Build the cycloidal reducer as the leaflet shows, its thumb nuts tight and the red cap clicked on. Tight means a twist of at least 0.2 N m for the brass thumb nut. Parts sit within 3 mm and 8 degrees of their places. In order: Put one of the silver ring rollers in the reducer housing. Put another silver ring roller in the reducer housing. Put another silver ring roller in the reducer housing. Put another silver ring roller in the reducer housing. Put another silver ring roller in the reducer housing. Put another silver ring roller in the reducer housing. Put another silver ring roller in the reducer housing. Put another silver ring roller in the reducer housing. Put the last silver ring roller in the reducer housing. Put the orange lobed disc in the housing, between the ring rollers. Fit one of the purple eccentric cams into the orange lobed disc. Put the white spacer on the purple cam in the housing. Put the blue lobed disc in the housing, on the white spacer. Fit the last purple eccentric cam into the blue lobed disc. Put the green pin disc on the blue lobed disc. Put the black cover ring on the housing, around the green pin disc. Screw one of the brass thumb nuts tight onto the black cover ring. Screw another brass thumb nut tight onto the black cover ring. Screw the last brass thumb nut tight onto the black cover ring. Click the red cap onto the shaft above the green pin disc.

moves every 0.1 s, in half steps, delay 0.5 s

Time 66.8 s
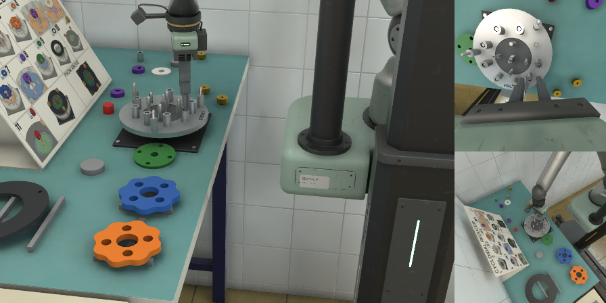C530 R480640554500600500488500599024e547520553

R456510612504530511500
R453510612506530509500
R455512614506528509500e478558543
R455512614503528510500e479562542
R455512614502530511500e474566538
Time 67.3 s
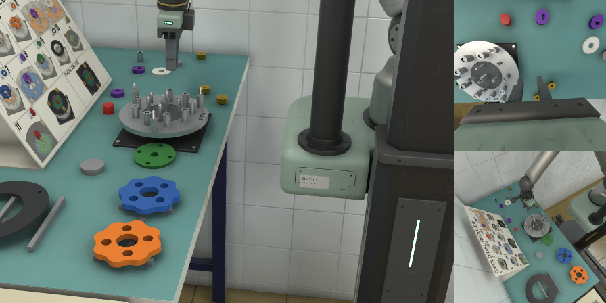C530 R471637577495600504508497600027e545525560

R453512610503528512500
R454514611503528512500
R457518608502526511500
R465530584501520508500
R476538555502514507500
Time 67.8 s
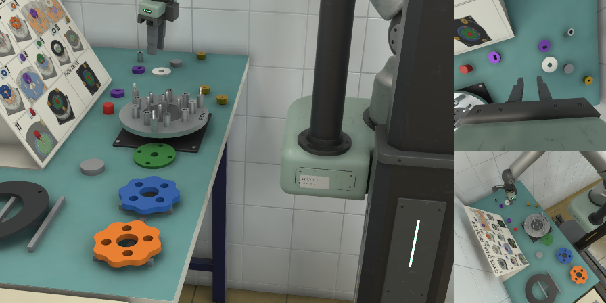C530 R459640608488599509535496594027e539540571

R488530529502508504500
R494518511
R497508500
R498504499
hold
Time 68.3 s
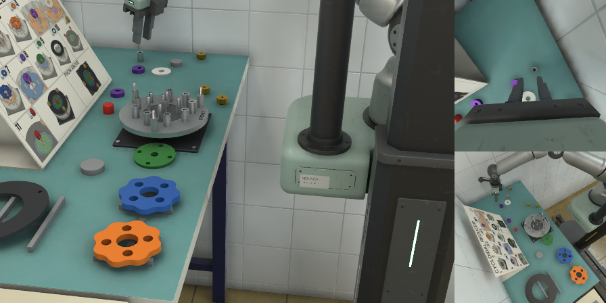C530 R447645636482598513557500582027e529563579

hold
R500504500
R500508500
R500516500
R500522500
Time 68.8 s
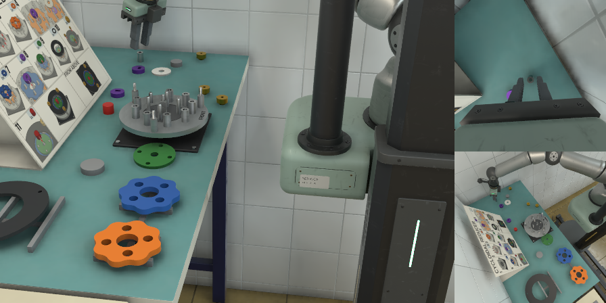C530 R445650640481597514560500580027e527569580

R500526500
R500524500
R500518500
R500510500500500500472
R500504500
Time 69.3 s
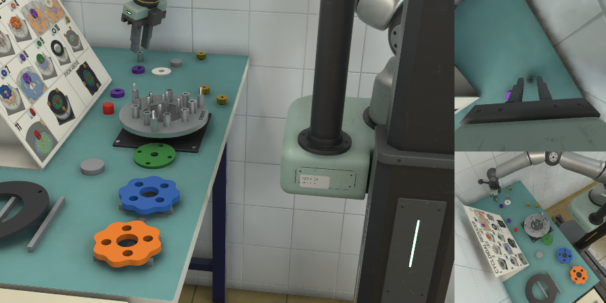C530 R445653639481597514560500580027e527570580

hold
hold
hold
hold
hold
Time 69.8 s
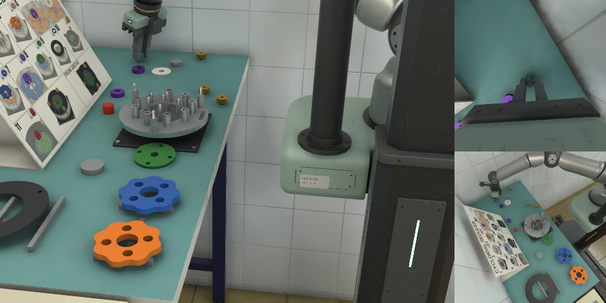C530 R445658639481597514560500580015e526573580

hold
R500500500
R500492500
R498480499
R500458493
R503444482
R509448454
R515464421
R521472396
R523476382500502500500
R524480378e523414450
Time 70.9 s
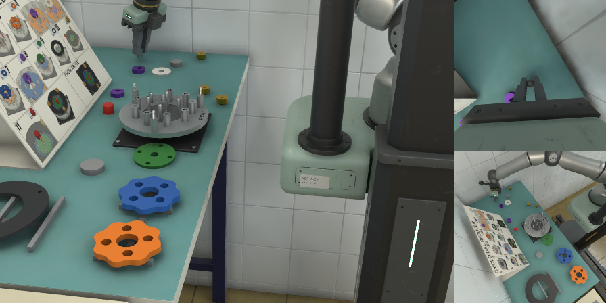C530 R445653639481597515560500580014e527569580

R524482375
R524482378
R523480377
R523480377498500499500
R524482378
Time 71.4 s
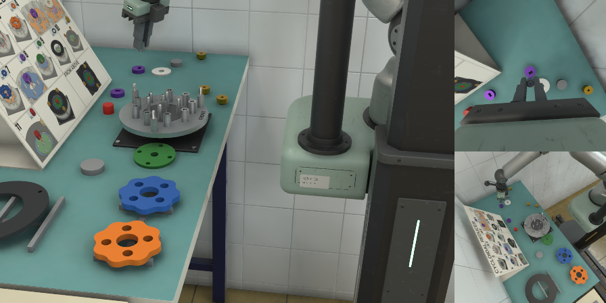C530 R450643617480597515560500580014e533545571

R523484380
R521490386
R515508414
R511524446
R505526474
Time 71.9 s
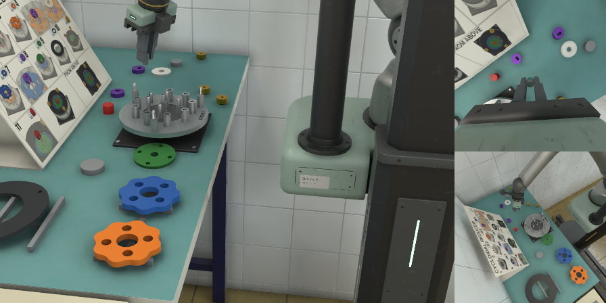C530 R457637583480597515561500580014e537525554

R502516491
R499508502
R499504502
hold
hold
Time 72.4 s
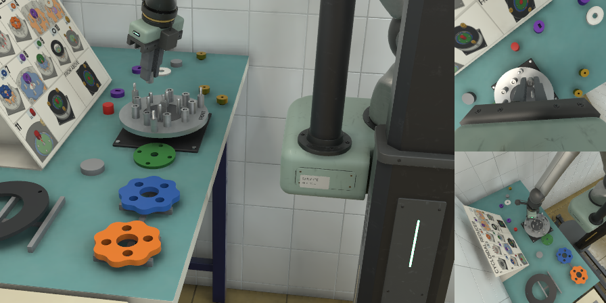C530 R462638557481597515561500580014e537518539

hold
R500504500
R500506500498502499500
R500508500
R500510500500500500500
R500512500
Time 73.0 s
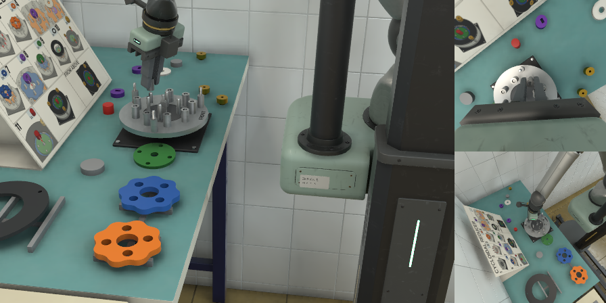C530 R462640556481597515561500580014e536518539

R500510500
R500510500
R500512500
R500512500
R500510500
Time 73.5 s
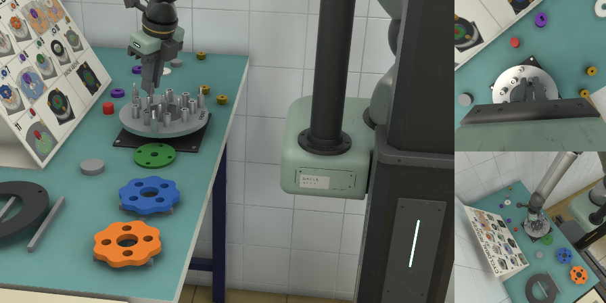C530 R462642556481597514561500579014e535519540

R500510500
R500512500
R500510500
hold
hold
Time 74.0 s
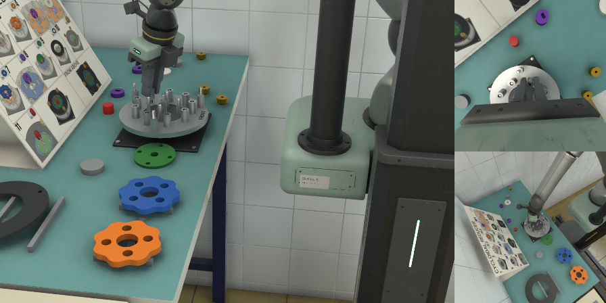C530 R462645556481597514561500579014e533521540

R500500500500500500510
hold
hold
hold
hold
R500494500
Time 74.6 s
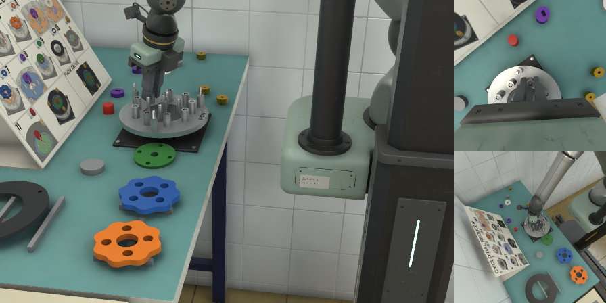C530 R462648556481597514561500579014e531522540

R500484500
R500462500
R501442498500500500503
R501438488500502500500
R499448472498506499517
R500472437496512499500
R504496405494518498515
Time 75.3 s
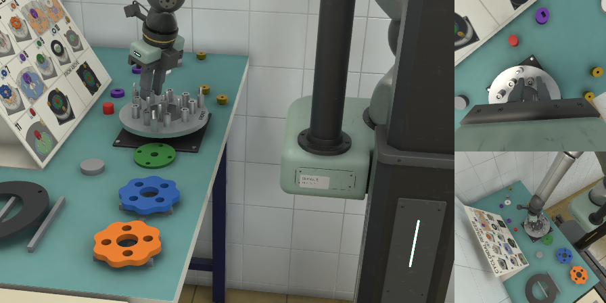C530 R462646556481597514561500579024e532521540

R504510385492520497500
R503514380491520496515
R504514378491522496500
R504514378492522497515e478504459
R504514378492522497500
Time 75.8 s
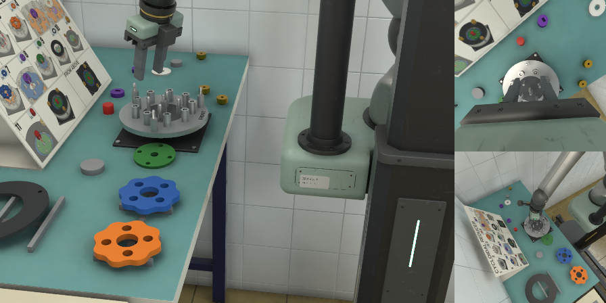C530 R462633549482597514565501576041e539515534

R504514378492522497515
R504514375492522497500
R503512382494522495500
R501508426495514496500e481514486
R502504474e485512526
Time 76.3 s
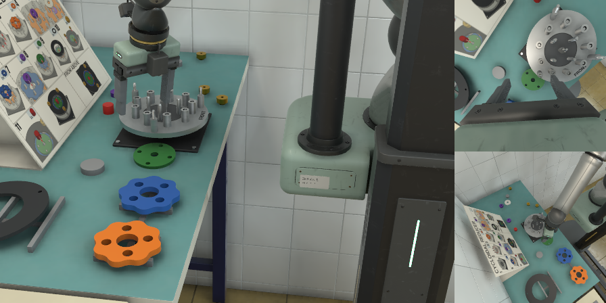C530 R463636516488599510579504561086e534514521

Re491510546
Re490512547
Re488516549
Re488518549
R499500492500502500508e486522542
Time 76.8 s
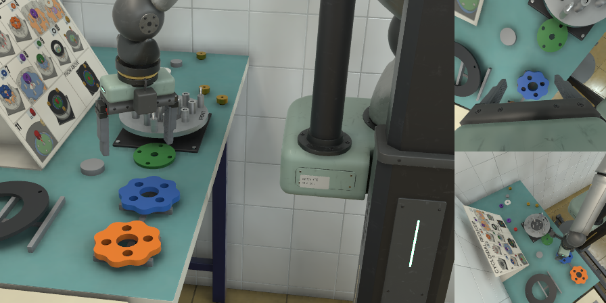C530 R465639486493600507589503545101e528518510

R500506447497510498500e474524505
R502512401495518496500e463524462
R504514378495522496500
R505514376494522495500
R504516378494522495500
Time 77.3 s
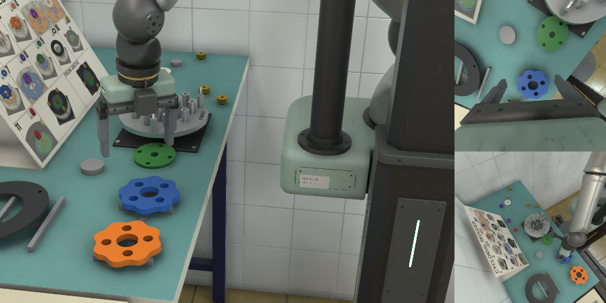C530 R465639486493600506589504545101e525521523

R504522385495522496500e460542440
R503530410495516496500e464542451
R500538440497510498500e470538463
R501530468498506499500e479528484
R502518491e486518502
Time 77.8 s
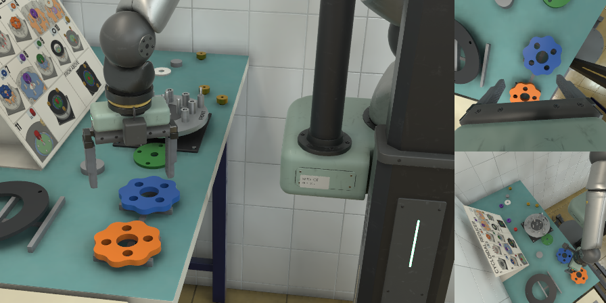C530 R466642461497600503595502530109e515528513

R499508502e494508505
Re498502503
hold
hold
hold
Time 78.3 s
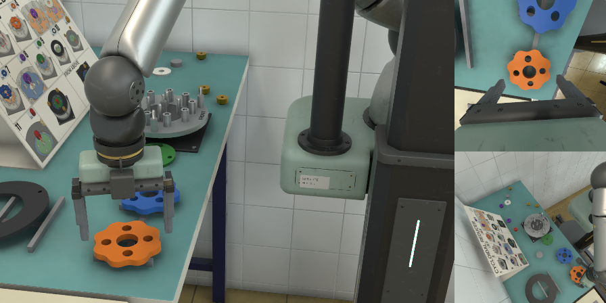C530 R466650440500600500599500517109e507538501

R500504500
R500510500
R500518500
R500524500
R500520500
R500514500500500500460
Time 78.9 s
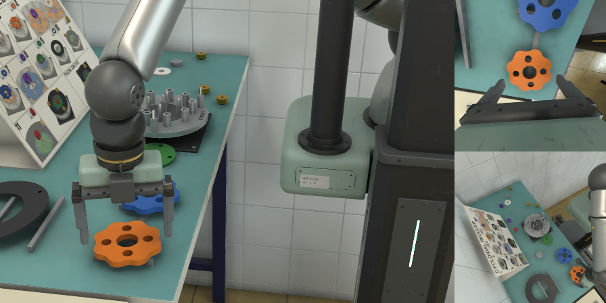C530 R466651440500600500599500516109e506539502

R500506500500500500460
R500502500500500500460
R500500500500500500490
R500500500500500500490
R500500500500500500490
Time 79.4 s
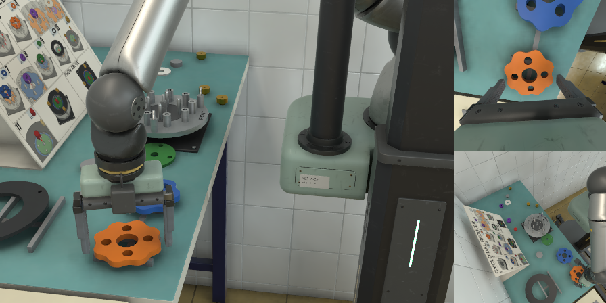C530 R466656440500600500599500517109e505542501

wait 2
R500498500
R500490500
R499480502
R501460506
R501444516500502500500
R502448547500504500500e529462542
R504460581500508500500e532462561
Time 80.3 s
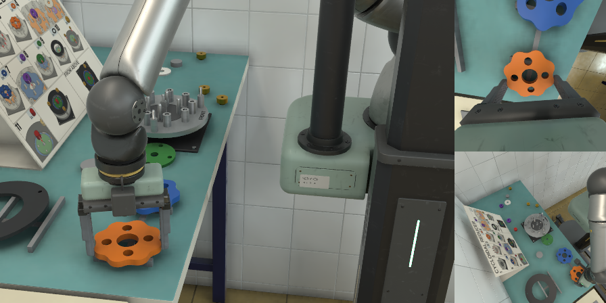C530 R466656440500600500599500517097e504542501

R504470608500510500500
R504474618501510498500
R506478622501510498500
R506478625501510498500e548470569
R506478625500510500500e549474567
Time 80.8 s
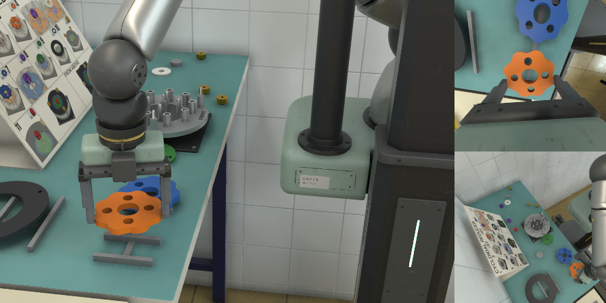C530 R467645447500600500599500514097e509535506

R505478624500510500500e550476560
R506476622501510498500e550480553
R506478622501510498500e550484550
R505478624500510500500e550486547
R505478624500512500500e546490545
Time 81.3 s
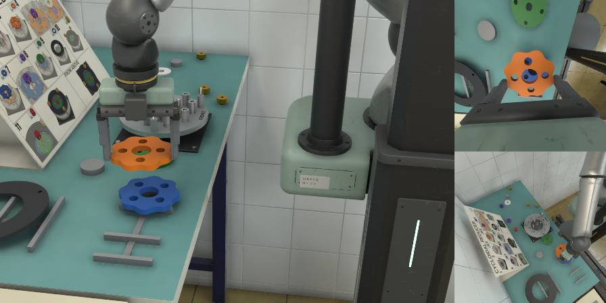C530 R468638480500600500600500505097e521525525

R503478622500512500500e543494540
R504480618501510498500e537498538
R504494598503508500500
R505512574502506501500
R500532540
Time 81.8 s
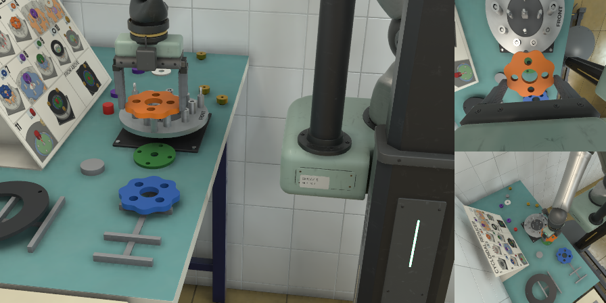C530 R469632514500600500600500495097e535519540

R499542514
R500536500
R501520498
R500508500500500500500
hold
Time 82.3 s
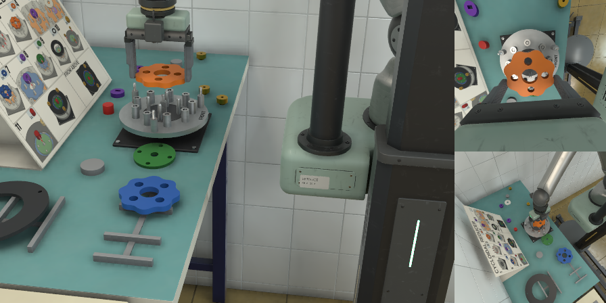C530 R470631541500600500599500487097e544519550

hold
hold
R500500500
R501504498
R501508498
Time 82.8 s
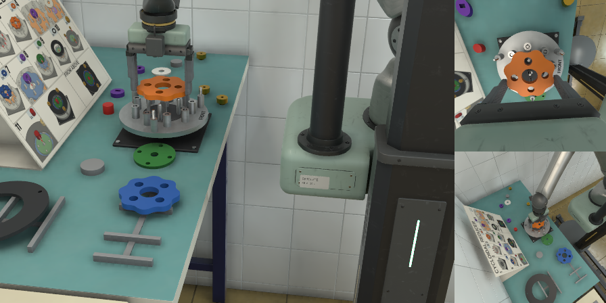C530 R470637541500600500599500487097e540522552

R500510500
R500510500
R500510500
R500510500
R500512500
R500512500
R500510500
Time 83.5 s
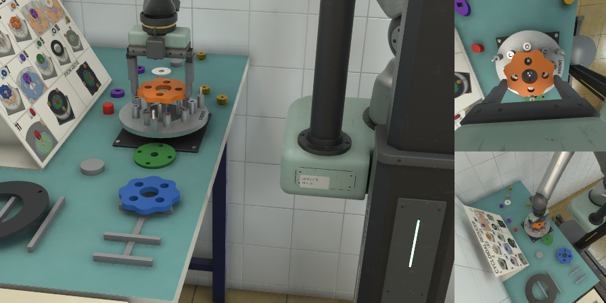C530 R470639541500600500599500487097e539523552

R500510500
R500512500
R500512500
R500510500e496508509
R501510498
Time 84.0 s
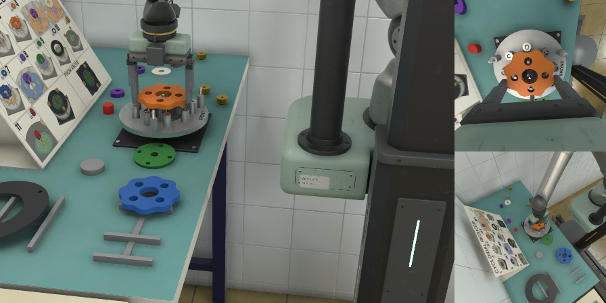C530 R470642541500600500599500487097e538524553

R500510500
R500510500
R500510500
R500512500
R500510500
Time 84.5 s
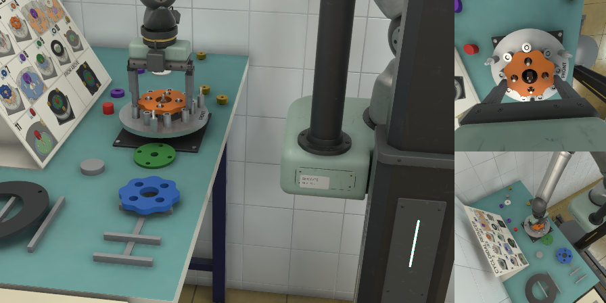C530 R470645541500600500599500487097e536526554

R500506500500502500500
R500502500
hold
hold
hold
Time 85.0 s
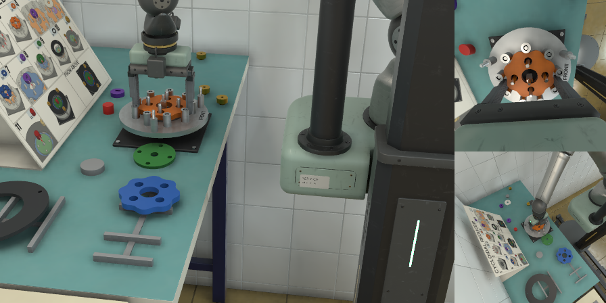C530 R470648541500600500599500487097e535528554

R499500502500500500510
hold
hold
R500494500
R500482500
R500460500
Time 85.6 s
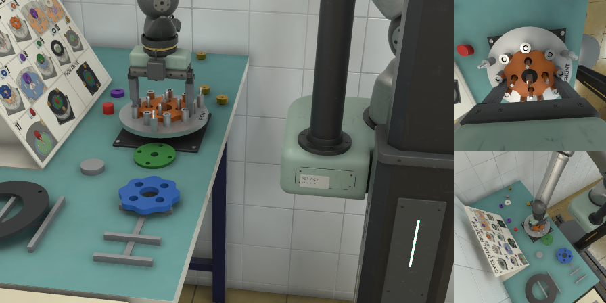C530 R470649541500600500599500486097e534528554

R500442500
R500436507500498500500
R496442519500496500485
R486466549500486500500e518506523
R477492580500476500486e504530548
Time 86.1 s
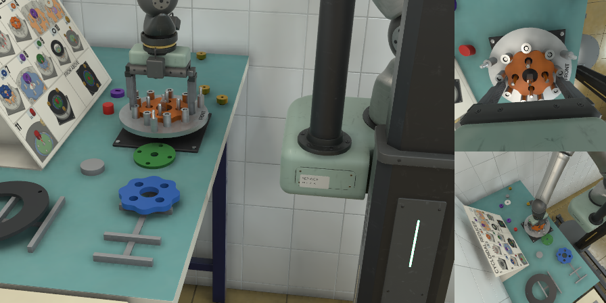C530 R470647541500600500599500486107e535527554

R472512604498472499500e496546559
R469518612500470500485e490554560
R468520616500468500500e490560557
R468518616500468500485e489564554
R468518616502468501500e487566550
